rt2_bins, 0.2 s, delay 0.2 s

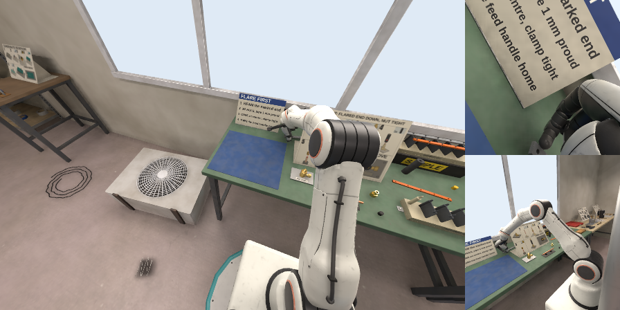R 827 108 19, 14 -31 -94, 96 29 5, 3, tips 24 48 155, 26 82 157, 9 64 89, -14 60 80, -31 59 73. Base. Head 20 48. Camera 16 184 668, 63 23 -75, 34 -94 0

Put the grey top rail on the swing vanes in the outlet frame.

0 122 135 130 130 129 131 255 128 128 128 128 128 128 128 128 128 128 128 128 128 128 128 128 128 128 128 128
